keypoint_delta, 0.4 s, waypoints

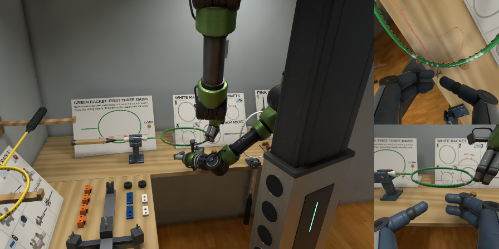R 22 649 1121, -19 24 95, 97 -10 22, 29, tips 0 -23 130, 12 22 131, -12 22 131. L 142 659 1247, -15 98 -12, 46 17 87, 9, tips 0 14 130, 12 -12 131, -12 -12 130. Base. Camera 1561, 1 42 91, 100 -3 0

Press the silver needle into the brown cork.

R500500500495501499504500501t500500499i500500500m500500499 L500505500495499497500500504t500500500i500500500m500500500 B500500500
